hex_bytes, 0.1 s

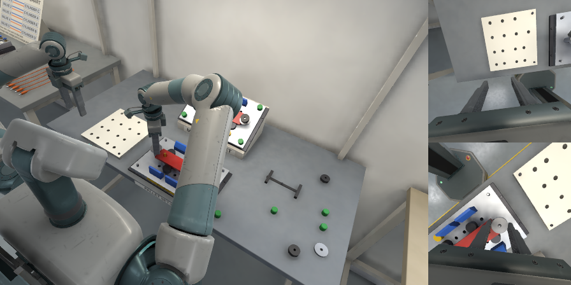R -166 788 740, 0 100 0, -24 0 97, 47. L -485 681 817, 0 100 0, 86 0 -52, 66. Base. Camera 867, 7 71 71, 100 -9 0

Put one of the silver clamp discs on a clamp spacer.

80180181C800800800B6A8008008008008008007C5800800800
